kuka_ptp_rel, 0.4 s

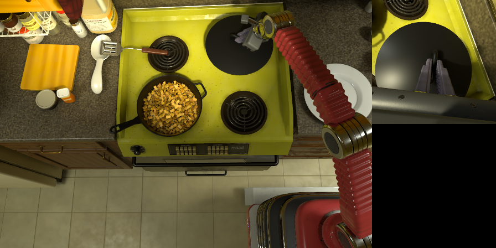R joints 67 41 57 14 54 -47, 390 -735 1043, 36 -36 -86, -46 -87 17, 12. Camera 518 -26 2237, 7 -29 -96, -100 0 -7

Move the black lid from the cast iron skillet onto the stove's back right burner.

PTP_REL {A1 3.00, A2 3.50, A3 2.62, A4 1.83, A5 -5.75, A6 -3.08}
GRIP(0.0)
